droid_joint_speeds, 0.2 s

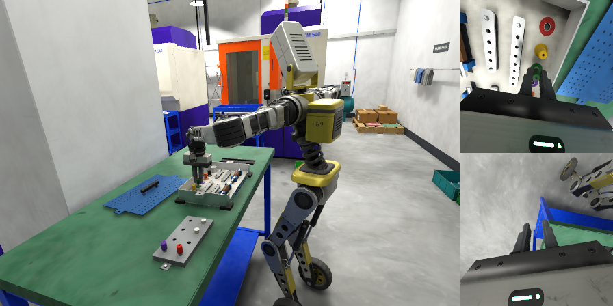R joints 79 95 -72 126 -85 95 -11, 300 -385 147, 0 0 -100, -68 73 0, 24. L joints 88 93 -101 121 80 -76 -43, 324 411 50, 7 2 -100, 94 32 7, 14. Torso joints 426. Base. Camera -376 1051 478, 60 -74 -32, -79 -61 -5

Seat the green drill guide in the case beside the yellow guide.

[0.00, 0.00, 0.00, 0.00, 0.00, 0.00, 0.00, 0.78, -0.04, -0.18, -0.01, -0.28, 0.24, -0.09, -0.14, 1.00, 0.000, 0.000, 0.000, 0.00]
